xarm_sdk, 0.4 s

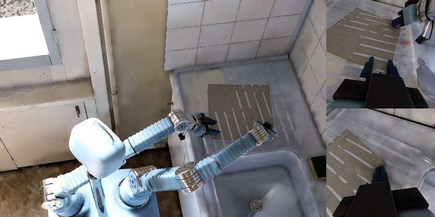R 146 -777 850, 46 -51 -73, -75 -67 0, 2. L 179 -538 873, 6 -79 -62, -100 -7 -1, 40. Camera -719 -84 2672, 49 -12 -86, -18 -98 3
right.set_servo_cartesian([145.6, -777.1, 849.6, 179.8, -43.3, -48.2])
right.set_gripper_position(21)
left.set_servo_cartesian([179.5, -538.3, 873.3, -179.5, -52.0, -86.5])
left.set_gripper_position(361)

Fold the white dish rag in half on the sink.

right.set_servo_cartesian([146.0, -777.6, 852.3, 180.0, -43.1, -48.2])
right.set_gripper_position(49)
left.set_servo_cartesian([179.6, -538.7, 873.0, -179.5, -52.0, -86.5])
